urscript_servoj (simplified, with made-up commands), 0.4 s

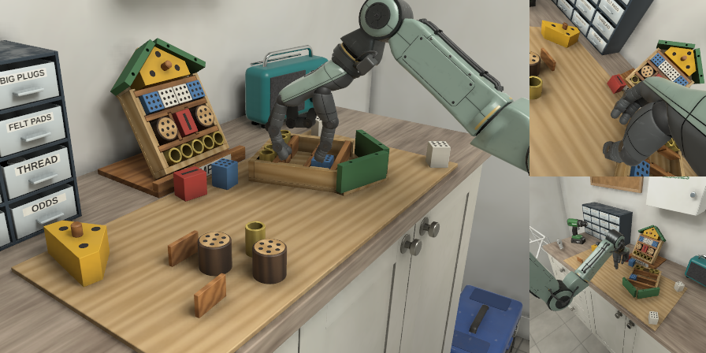R joints 1 12 111 16 -89 -19, 613 64 116, -1 3 -100, 92 39 0, 44, tips 19 25 149, 31 87 150, 8 88 150, -13 48 80. Torso joints 776. Base. Camera 61 805 469, 60 -69 -40, -76 -65 0
servoj([0.0215, 0.2130, 1.9338, 0.2733, -1.5505, -0.3292])
rq_move(158)
set_thumb([0.019, 0.025, 0.149])
set_index([0.031, 0.087, 0.150])
set_middle([0.008, 0.088, 0.150])
set_ring([-0.013, 0.048, 0.080])
set_torso([0.776])
set_base([0.000, 0.000, 0.0000])

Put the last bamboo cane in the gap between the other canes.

servoj([-0.2021, 0.1744, 1.9868, 0.1335, -1.5214, -0.1580])
rq_move(159)
set_middle([0.008, 0.087, 0.150])
set_base([0.000, 0.000, -0.0001])
